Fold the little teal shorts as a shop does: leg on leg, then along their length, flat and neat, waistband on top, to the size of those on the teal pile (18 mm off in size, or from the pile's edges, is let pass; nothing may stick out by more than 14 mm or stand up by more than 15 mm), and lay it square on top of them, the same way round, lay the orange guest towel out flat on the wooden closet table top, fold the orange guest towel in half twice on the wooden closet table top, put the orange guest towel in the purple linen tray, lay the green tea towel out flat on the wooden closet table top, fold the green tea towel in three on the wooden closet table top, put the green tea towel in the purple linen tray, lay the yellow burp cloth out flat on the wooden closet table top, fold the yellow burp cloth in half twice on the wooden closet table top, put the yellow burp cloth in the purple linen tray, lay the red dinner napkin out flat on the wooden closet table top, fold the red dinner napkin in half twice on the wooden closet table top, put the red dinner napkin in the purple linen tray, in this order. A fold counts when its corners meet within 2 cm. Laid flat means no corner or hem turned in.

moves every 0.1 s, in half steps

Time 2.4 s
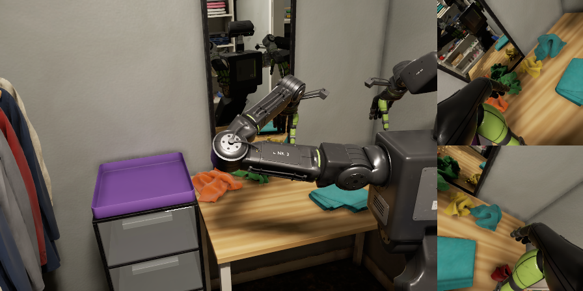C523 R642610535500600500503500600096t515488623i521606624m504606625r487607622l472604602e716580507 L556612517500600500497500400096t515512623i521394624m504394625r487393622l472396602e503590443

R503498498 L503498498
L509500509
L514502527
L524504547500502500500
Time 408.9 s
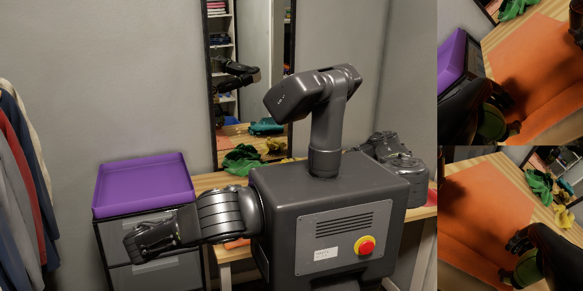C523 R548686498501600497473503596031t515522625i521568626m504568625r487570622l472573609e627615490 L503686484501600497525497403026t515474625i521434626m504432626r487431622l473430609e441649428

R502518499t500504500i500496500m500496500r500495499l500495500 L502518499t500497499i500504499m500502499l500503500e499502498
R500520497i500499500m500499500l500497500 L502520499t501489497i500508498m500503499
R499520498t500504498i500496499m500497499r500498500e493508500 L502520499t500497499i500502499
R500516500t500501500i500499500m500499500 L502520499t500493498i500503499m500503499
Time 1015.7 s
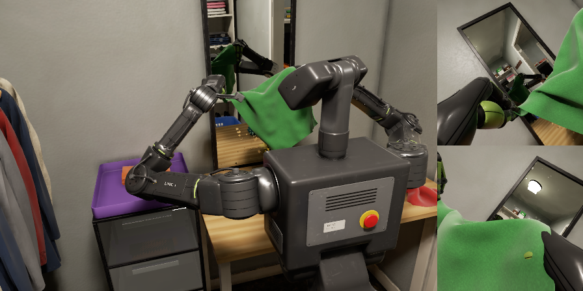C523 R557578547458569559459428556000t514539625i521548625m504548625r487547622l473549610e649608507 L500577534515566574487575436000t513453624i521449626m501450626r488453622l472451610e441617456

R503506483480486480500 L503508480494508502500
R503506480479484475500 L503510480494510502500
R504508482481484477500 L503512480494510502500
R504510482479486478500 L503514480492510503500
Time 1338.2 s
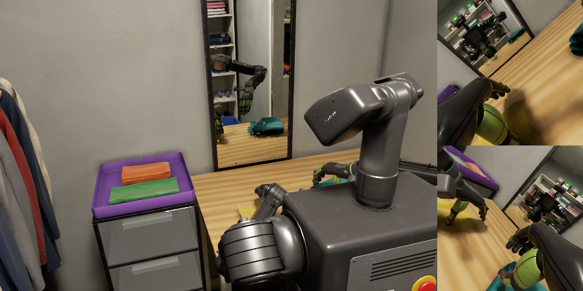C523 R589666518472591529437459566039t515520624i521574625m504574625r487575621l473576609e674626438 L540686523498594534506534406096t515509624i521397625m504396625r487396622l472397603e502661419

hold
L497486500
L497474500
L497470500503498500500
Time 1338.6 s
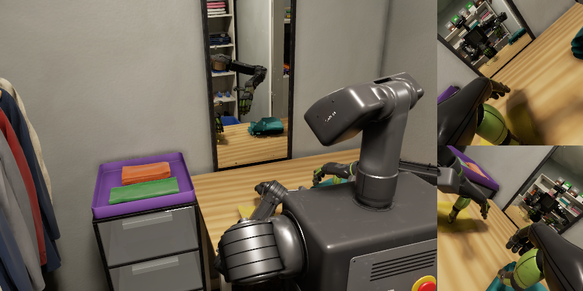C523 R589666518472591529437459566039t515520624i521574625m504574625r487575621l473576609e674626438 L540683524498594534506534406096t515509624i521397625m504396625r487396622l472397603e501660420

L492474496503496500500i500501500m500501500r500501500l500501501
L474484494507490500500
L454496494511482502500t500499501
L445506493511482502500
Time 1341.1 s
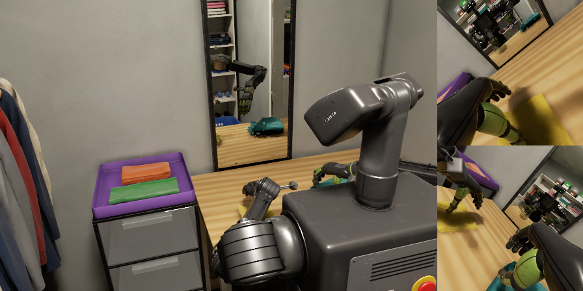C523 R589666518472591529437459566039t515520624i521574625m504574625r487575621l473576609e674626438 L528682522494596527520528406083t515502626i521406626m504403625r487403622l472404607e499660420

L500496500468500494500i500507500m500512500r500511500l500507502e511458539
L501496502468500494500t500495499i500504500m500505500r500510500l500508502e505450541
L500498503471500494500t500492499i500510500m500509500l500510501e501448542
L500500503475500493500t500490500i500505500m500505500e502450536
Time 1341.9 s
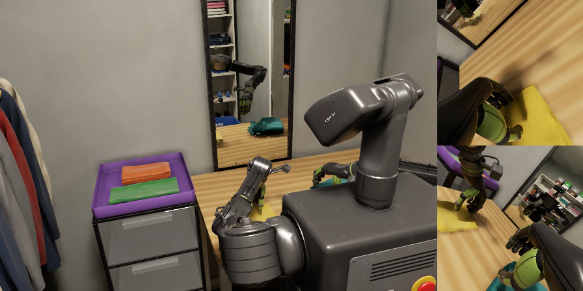C523 R589666518472591529437459566039t515520624i521574625m504574625r487575621l473576609e674627438 L528685523502599488521488403042t515482625i521424626m504424626r487423622l473422609e502640435

L496514505484500495500t500497500i500506500m500506500r500506500l500506500e528450524
L497516502490500497500t500496500i500504500m500504500r500504500e522466516
L497520500t500494498i500505499m500503499e512486506
L496516495500500500500t501486497i500508498m500504499e506498501
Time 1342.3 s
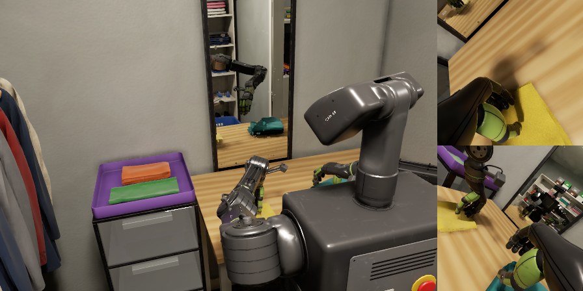C523 R589666518472591529437459566039t515520624i521574625m504574625r487575621l473576609e674626438 L528689524504598480520479404030t515476624i521431625m504431625r487429622l473428609e505633438

L496508495t500500501i501500500m501500500e503498500
L498504497t500504501i500497500m500499500e501496502
L498502497i500496501e500494503
L499500496i500497501e497496502
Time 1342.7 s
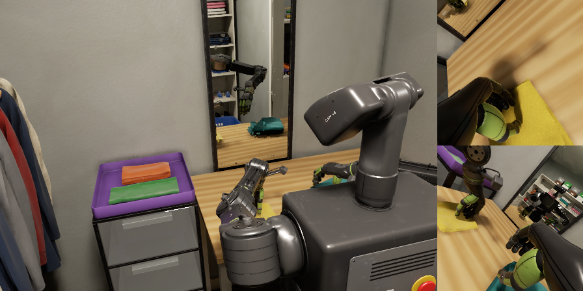C523 R589666518472591529437459566039t515520624i521574625m504574625r487575621l473576609e674626438 L528691524504598480520479404028t515475624i521433624m504431625r487430622l473428609e505633438

L500498493m500499501e494498499
L501500487i500497501e489504498
L501500482e484508495
L502500476e478510494
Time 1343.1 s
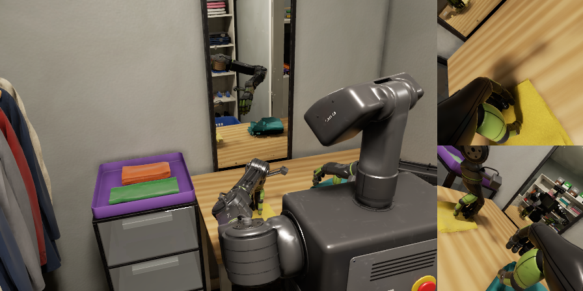C523 R589666518472591529437459566039t515520624i521574625m504574625r487575621l473576609e674626438 L529690523504598480520480404030t515475624i521430626m504430626r487430622l473428609e501634437

L503502470m500501500e474512492
L505502466i500499500
L506500461
L507500458
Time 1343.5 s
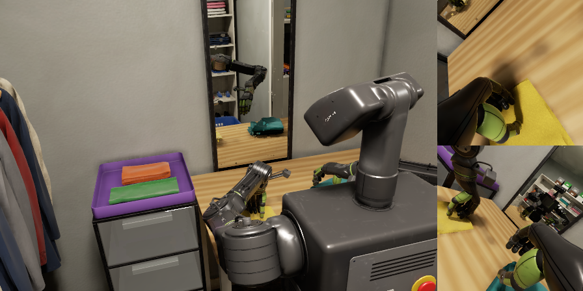C523 R589666518472591529437459566039t515520624i521574625m504574625r487575621l473576609e674626438 L530690516504598481520480404030t515475624i521429626m504431626r487430622l473428609e495637435

L507500458
L506500464i500501500
L504502472
L501502482
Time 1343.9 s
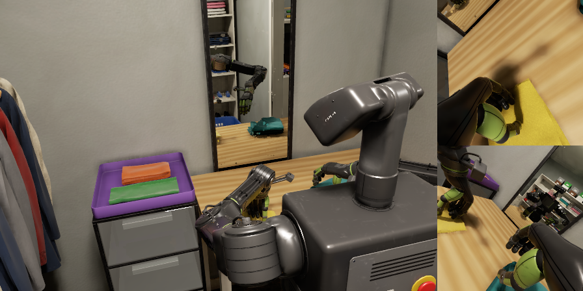C523 R589666518472591529437459566039t515520624i521574625m504574625r487575621l473576609e674626438 L531690510504598481520480404030t515475624i521430626m504431626r487430622l473428609e490641432

Li500501500
Li500501500
Li500501500
L499500496i500501500
L501502487
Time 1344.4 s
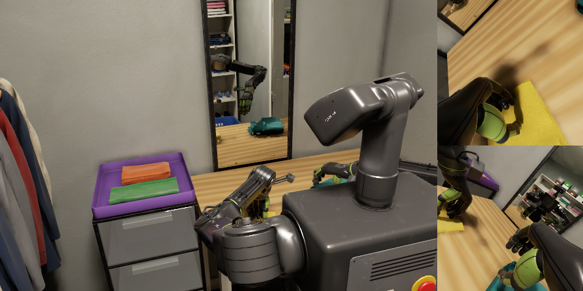C523 R589666518472591529437459566039t515520624i521574625m504574625r487575621l473576609e674626438 L532690509504598480520480404029t515475624i521431625m504431626r487430622l473428609e489641431

L504502475
L504502462500498500500
L507502455
L506502454498498501500
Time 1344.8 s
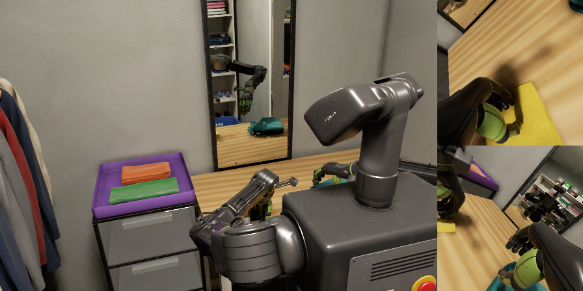C523 R588666518472591529437459566039t515520624i521574625m504574625r487575621l473576609e674626438 L533691501504598481521480404029t515475624i521431625m504431626r487430622l473428609e486644429

L505502456e483510487
L507504458497498500500e487508489
L507504462497496500500
L507504465i500499500m500499500
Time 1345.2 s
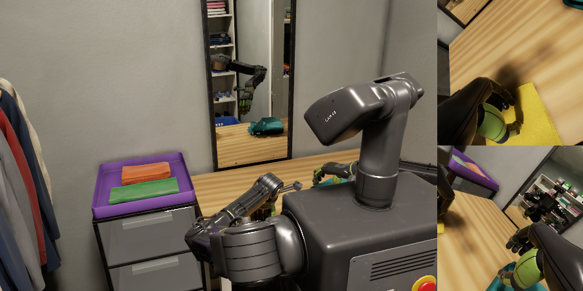C523 R589666518472591529437459566039t515520624i521574625m504574625r487575621l473576609e674626438 L535691494505598481523480405029t515475624i521432625m504431625r487430622l473428609e483646426

L505502469
L502502476497498500500
L503502483500496500500
L501500487i501499500
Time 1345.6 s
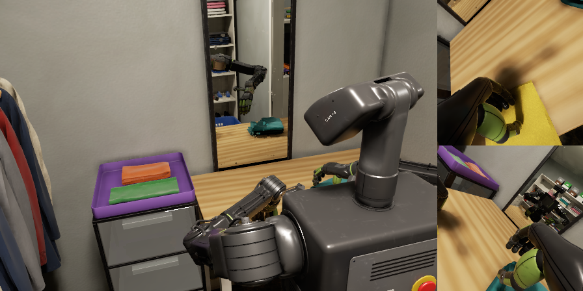C523 R589666518472591529437459566039t515520624i521574625m504574625r487575621l473576609e674626438 L536691490505598481525481405030t515475624i521431625m504430625r487430622l473428609e482648424

L500496490t500501500i501498500l500499500
L500486493501500502500m500499499
L501474494503500500500t500501500r500499500
L500472497504500499500i499500500m500499500
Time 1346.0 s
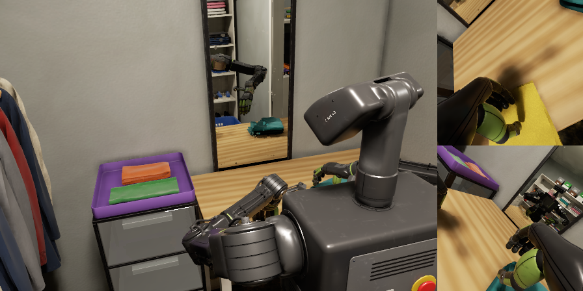C523 R589666518472591529437459566039t515520624i521574625m504574625r487575621l473576609e674626438 L536687489505598483525482405032t515476624i522429625m504429625r487429622l473427609e481648424

L499480498503500500500
L499488498
Lm500501500
hold
hold
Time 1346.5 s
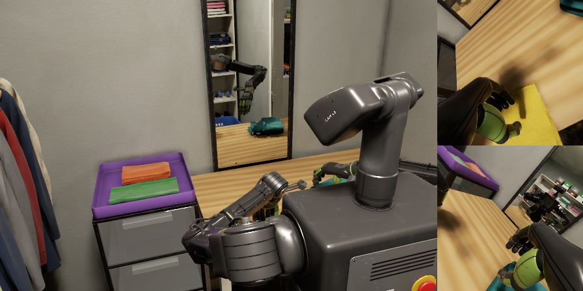C523 R589666518472591529437459566039t515520624i521574625m504574625r487575621l473576609e674626438 L536686489504598483525483405032t515476624i521429625m504430625r487429622l473427609e481647425

L500498493507500502500t500502500i500499500m500499500r500499500l500498500
L501498484515500504500t500505500i500496500m500496500r500496500l500496500
L501498477524500505500t500504500
L500498470528500507500t500505500i500495500m500494500r500495499l500495500
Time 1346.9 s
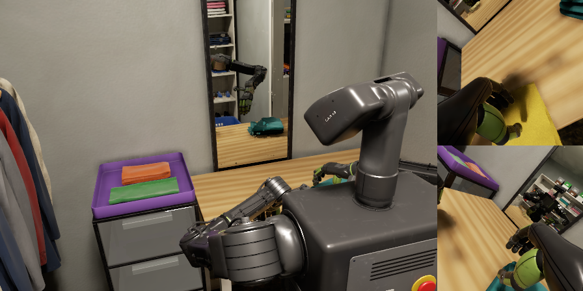C523 R589666518472591529437459566039t515520624i521574625m504574625r487575621l473576609e674626438 L536686487502600493525493404039t515480624i521426625m504427625r487426622l473424609e479649422

L502498469530502508500m500496500
L500500470530502508500t500506500i500495500m500495500r500495500l500495500e480512480
L502500472530500508500t500504500
L502500472530500508500t500506500i500495500m500495500r500495500l500495500
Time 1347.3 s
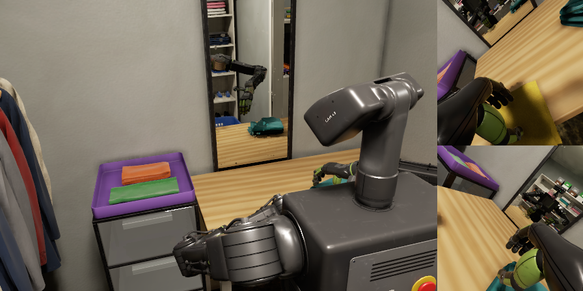C523 R589666518472591529437459566039t515520624i521574625m504574625r487575621l473576609e674626438 L536686482496599516524516404049t515485624i521421625m504421625r487421622l473419609e475652417

L503500473530502508500
L501500474530502508500t500505500i500495500m500495500r500495500l500495500
L501502474530500508500
L499504476530500508500t500505500i500495500m500495500r500495500l500496500
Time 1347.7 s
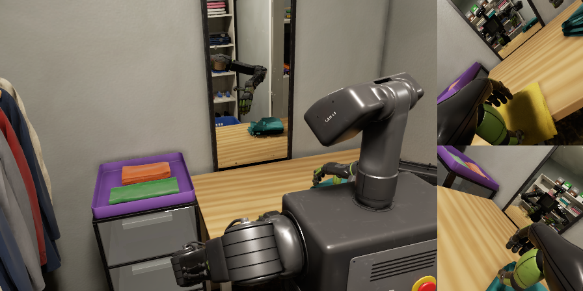C523 R589666518472591529437459566039t515520624i521574625m504574625r487575621l473576609e674626438 L537686477490592538522539411060t515490624i521416625m504416625r487415622l473413609e474656412

L501508477530502508500l500499500
L502512479530502508500t500505500i500496500m500496500r500495500l500499500e500514483
L502516479532500506500i500497500m500497500l500497499e504514485
L500522480532500506500t500505500i500495500m500495500r500495500l500495499
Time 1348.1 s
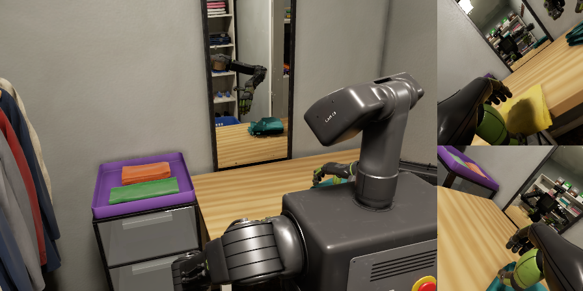C523 R589666518472591529437459566039t515520624i521574625m504574625r487575621l473576609e674626438 L537688474486580558519560422069t515495624i521411625m504411625r487410622l473410609e473660408

L500526480529502506500l500496499
L501528482529502506500t500505500i500495500m500495500r500496500l500496498
L500532483530500508500r500497500
L500532483530500508500t500503500i500497500m500497500r500497500l499496499
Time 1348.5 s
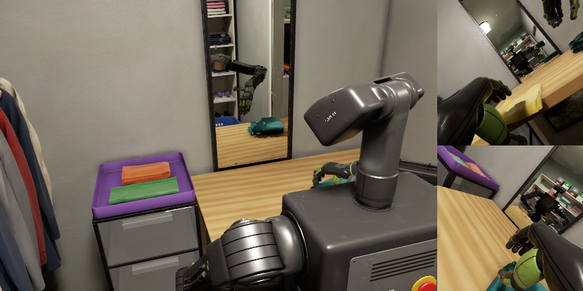C523 R589666518472591529437459566039t515520624i521574625m504574625r487575621l473576609e674626438 L537694471483565574515576437080t514501624i521405625m504406625r487405622l473405607e476665404

L501526487526500506500
L500518490518502504500l500499500
L498510494508502501500
hold
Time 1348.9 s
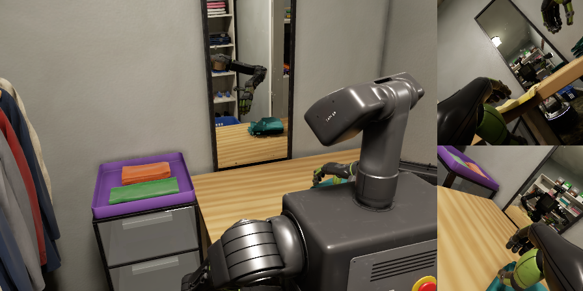C523 R589666518472591529437459566039t515520624i521574625m504574625r487575621l473576609e674626438 L538698469482553583511585448083t514502624i521404625m504404625r487404622l472403606e479667401

hold
hold
L496502498500502500500
L492508496500508500500l500501500e485492503
L488512494500514500500e477486502
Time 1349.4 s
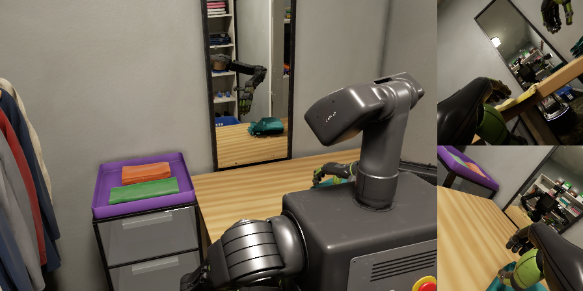C523 R589666518472591529437459566039t515520624i521574625m504574625r487575621l473576609e674627438 L537699469484553583510585448083t514502624i521404625m504404625r487404622l473403606e477667401

L487512492500516500500t501498500i500501500r500503500l500502501e472484498
L488508494500514500500t501491501i500504501m500502500l500502501
L493502498500510500500t500495500i500505500m500505500r500504500l500508503
L497494502500506500500t500495500r500505500
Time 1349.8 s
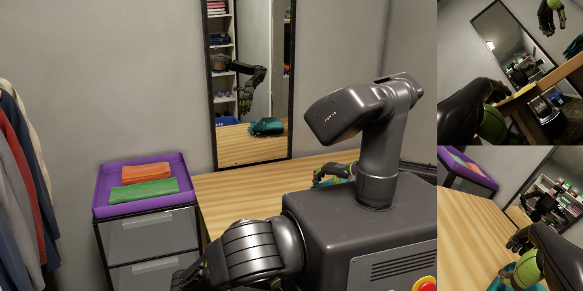C523 R588666518472591529437459566039t515520624i521574625m504574625r487575621l473576609e674626438 L535701468492553584505585447075t515496625i521407626m504406625r487407622l473407608e472664401

L500490503t500492499i500508499m500510500r500510500l500510502
L499488506t500497500i500500499m500504500r500505500l500504501
L498486507t500491500i500505500m500503500r500505500
L498486507t500496500i500506500m500504500r500504500l500503500
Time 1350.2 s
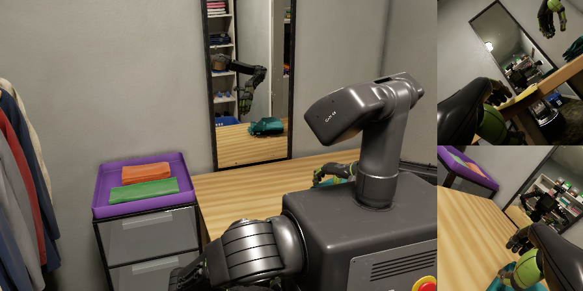C523 R589666518472591529437459566039t515520624i521574625m504574625r487575621l473576609e674626438 L535699470493553584504585447063t515491624i521412625m504413625r487414622l473414610e471663402

L498486507t500489500i500514500m500512500r500512500l500510500
L499486506t500490500i500513500m500512500r500512500l500510499
L498486504t500490500i500512500m500512500r500512500l500509499
L498486504t500491500i500510500m500511500r500505500
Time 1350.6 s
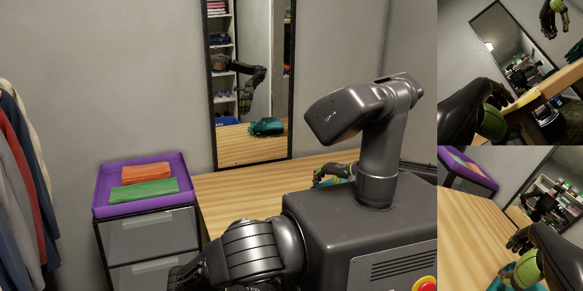C523 R589666518472591529437459566039t515520624i521574625m504574625r487575621l473576609e674626438 L535696471493553584504585447037t515479624i521428625m504426625r487428622l473426609e470662403

L500486503t500494499i500503500m500502500r500504500l500504500
L500488500t501483495i500508498m500505498r500505500l500506500
L499490498t500493500i500504500m500505500r500510500l500510500
L499490498t500498501i500505501r500504500l500504500
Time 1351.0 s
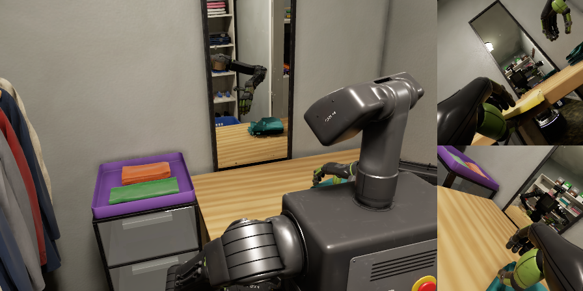C523 R589666518472591529437459566039t515520624i521574625m504574625r487575621l473576609e674626438 L535694472493553584504585447015t516466623i521436625m504435625r487437622l473435609e470661403

L499490498t500499500i500502500m500501500r500503500l500503500
L498492497t500500501i500503500m500504500r500505500l500504500
L498494497t500499501i500504500m500505500
Lm500504500r500505500l500504500
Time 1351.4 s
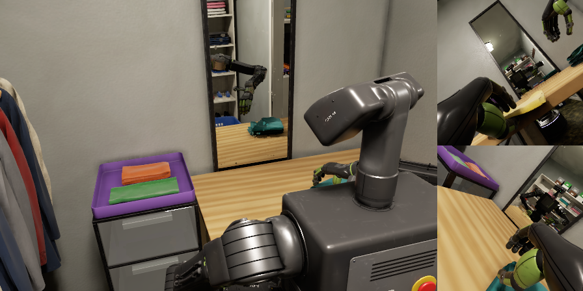C523 R589666518472591529437459566039t515520624i521574625m504574625r487575621l473576609e674626438 L535693472493553584504585447013t515466624i521439625m504438625r487441622l473439609e469661403

L499496498t500497500i500504500m500505500l500503500
Lt500496499i500502500m500501500r500503500l500504500
Lt501485495i500507498m500504499r500503500l500504500
L498498497t499496500i500504500m500505500r500506500l500504500
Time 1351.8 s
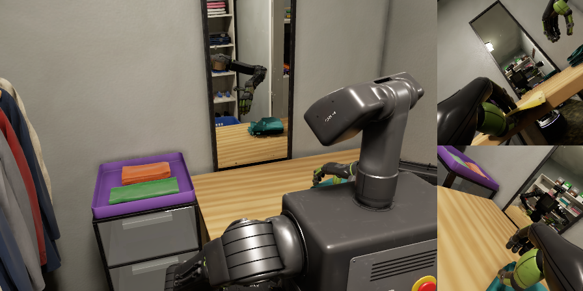C523 R589666518472591529437459566039t515520624i521574625m504574625r487575621l473576609e674626438 L535693472493553584504585447003t516461623i521444625m504442625r487445622l473443609e469661403

Lt499501501i500504500r500506500l500504500
Lt499505501i500499500m500504500r501507499l500504500
L499498498t500503500m500505500r501505499l500505500
Lm500505500l500504500
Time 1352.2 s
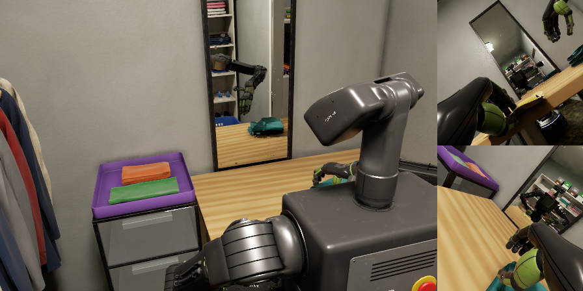C523 R589666518472591529437459566039t515520624i521574625m504574625r487575621l473576609e674626438 L535693472493553584504585447004t515465624i521444625m504448625r488452622l473448609e469661403

Lm500505500l500503500
Lt501491498i500504499m500502499r500499500l500499500
Lt502477492i499511496m501505497r500499500l500499500
Lt504466484i499517493m501508494
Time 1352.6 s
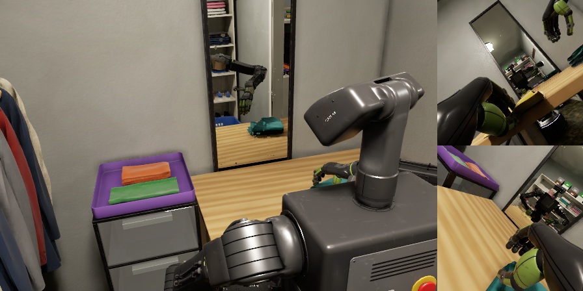C523 R589666518472591529437459566039t515520624i521574625m504574625r487575621l473576609e674626438 L535692472493553585504585447001t515463624i521445625m504449626r488451622l473449609e469661403

Lt504466483i499517493m501511494r500501500l500501500
Li498516493
Lr501507497
Lt504466483i495515493l500501500
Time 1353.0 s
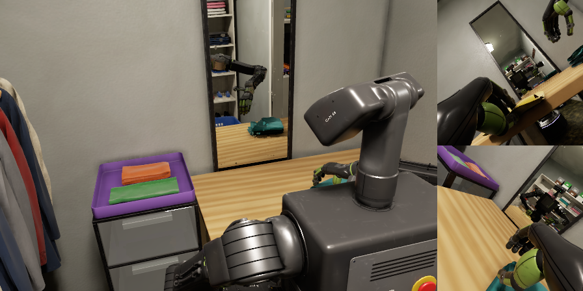C523 R589666518472591529437459566039t515520624i521574625m504574625r487575621l473576609e674626438 L535692472493553585504585447000t514462624i520446625m502448626r487450623l473450609e469661403

Li499517492m503512494
hold
R499496498 L499498498m503512494
R500494500 L499494498i494516493
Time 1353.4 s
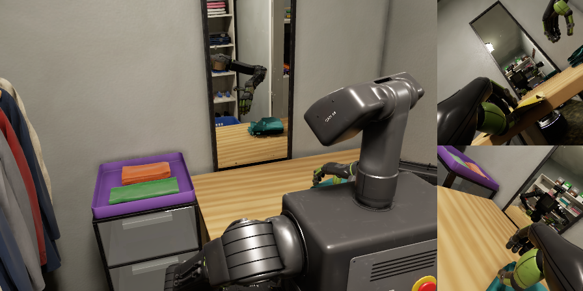C523 R588666518472591529437459566039t515520624i521574625m504574625r487575621l473576609e674626438 L535692472493553585504585447000t517462624i527448624m505448626r487451622l473451609e469661403

R503492500 L499490498i493514493m500513494
R508490501 L500482503i495515493e497490510
R510486500 L499472506i499517492e494488512
R512484499501502502500 L498466507e493488510
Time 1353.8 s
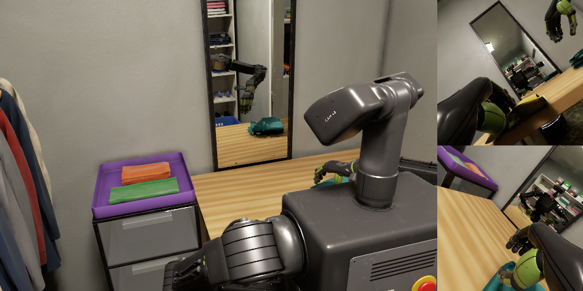C523 R590664519472591529437459566039t515520624i521574625m504574625r487575621l473576609e675625438 L535689473493553584504585447000t518461624i524447625m504449626r488454621l473451609e468659404

R514482495501504502500 L497464510t502466482r501503499e490486510
R518480494501504502500 L495458514499500498500e489482513
R522480493501506502500 L496456518497500500500
R524478495504506502500 L497452522497500500500
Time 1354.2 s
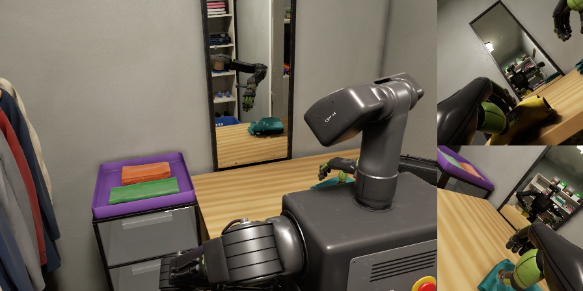C523 R594661518471591531440458567039t515520624i521574625m504574625r487575621l473576609e678623435 L534681476493554584504584446000t518461624i525447625m504449626r488455621l473451609e466655407

R525478494504506502500 L496452525497500500500
R522476493502506503500 L494452526497500500500
R520474493502508503500 L493454528496500501500e493472520
R517474493504508502500 L491454529494498499500e494470522
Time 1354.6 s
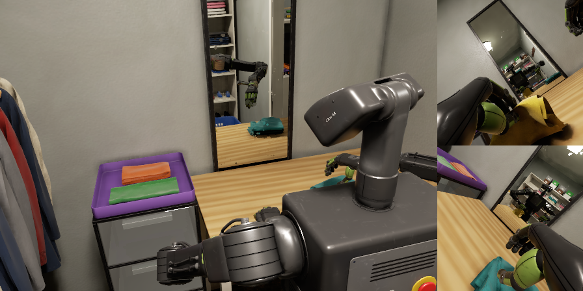C523 R600656518471589535444455569039t515520624i521574625m504574625r487575621l473576609e681621431 L533671482493557582504582444000t518461624i525447625m504449626r488455621l473451609e464651410

R516474491504510502500 L492454530494498499500e495472521
R515474494505510504500 L492458533494498499500e497474520
R514474492505508504500 L492458533494498499500
R513476491505508504500 L488456531494498499500
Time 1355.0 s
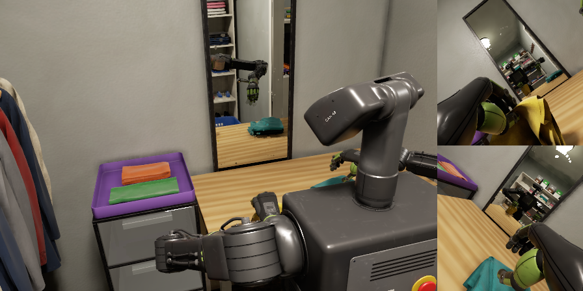C523 R603651517472587540450451571039t515520624i521574625m504574625r487575621l473576609e684619427 L532662489492560579506580440000t518461624i525447625m504449626r488455621l473451609e463645414

R513480491504508502500 L483454527496498498500
R512482493503508500500 L473452524496498498500
R512484493503508500500 L465450523496498501500e476460505
R511486492503506500500 L457450522496498501500e470456500
